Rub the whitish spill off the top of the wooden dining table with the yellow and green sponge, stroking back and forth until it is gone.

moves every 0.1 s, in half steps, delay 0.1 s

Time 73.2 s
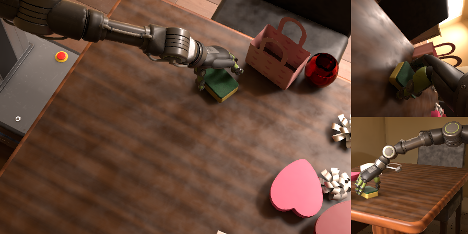C565 R536799422520594472581500559082t516500614i525598610m506599615r489599611l471595592e434734423

R483418525e479430482
R479402527
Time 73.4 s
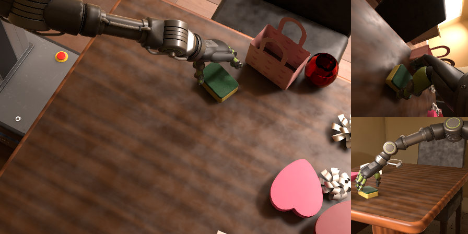C565 R535791425520594472581500559082t516500614i525598610m506599615r489599611l471595592e432727421

R479398530
R481412526
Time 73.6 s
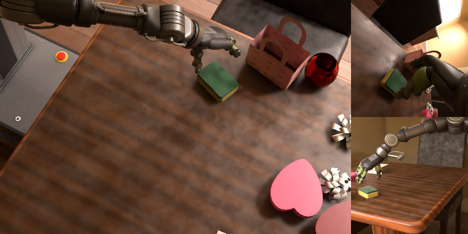C565 R533781427521594472581500559082t516501614i525598610m506599615r489599611l471595592e430719420

R485434521
R491458512
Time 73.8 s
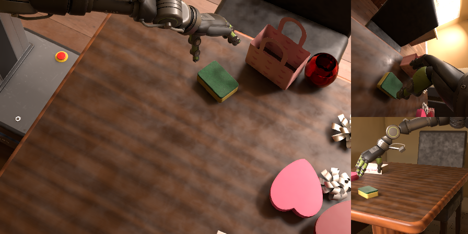C565 R531774429520594472581500559082t516501614i525598610m506599615r489599611l471595592e428714421

R495480508
hold
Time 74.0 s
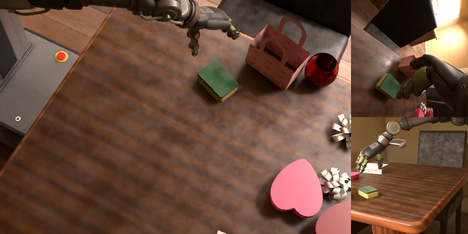C565 R531771430520594472581500559082t516501614i525598610m506599615r489599611l471595592e427712421

hold
hold
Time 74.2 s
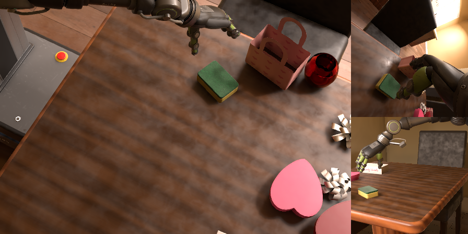C565 R531771430520594472581500559082t516501614i525598610m506599615r489599611l471595592e427712421

hold
hold
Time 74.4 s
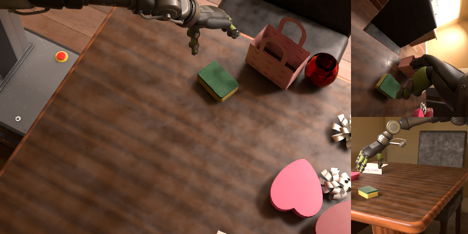C565 R531771430520594472581500559082t516501614i525598610m506599615r489599611l471595592e427712421

hold
hold
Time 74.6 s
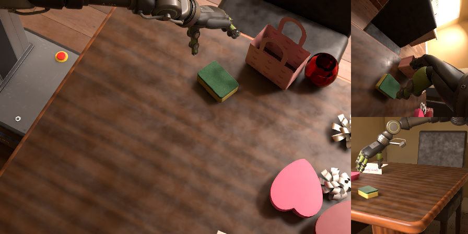C565 R531771430520594472581500559082t516501614i525598610m506599615r489599611l471595592e427712421

hold
hold
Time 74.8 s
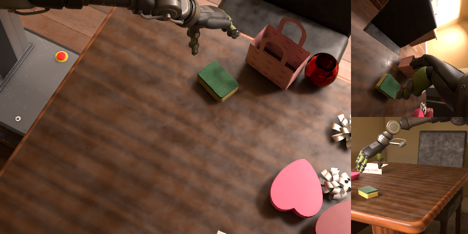C565 R531771430520594472581500559082t516501614i525598610m506599615r489599611l471595592e427712421

hold
hold
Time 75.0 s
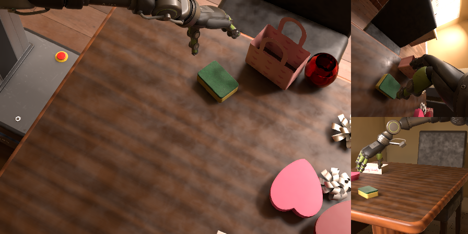C565 R531771430520594472581500559082t516501614i525598610m506599615r489599611l471595592e427712421

hold
hold
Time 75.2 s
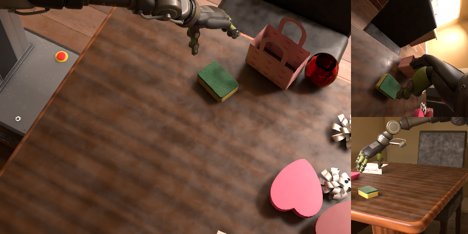C565 R531771430520594472581500559082t516501614i525598610m506599615r489599611l471595592e427712421

hold
hold
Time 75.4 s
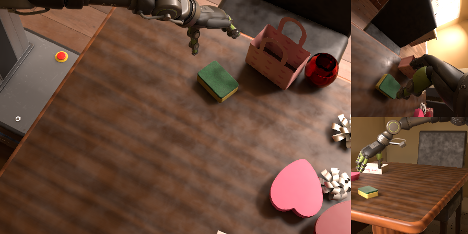C565 R531771430520594472581500559082t516501614i525598610m506599615r489599611l471595592e427712421

done
